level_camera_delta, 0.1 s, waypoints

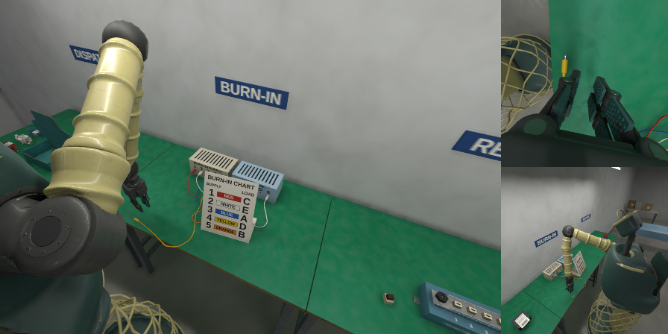R -477 862 698, 0 100 0, 59 0 81, 24. Base. Camera 945, 3 65 76, 100 -5 0

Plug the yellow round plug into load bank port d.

R485517476499489501500 B500500500
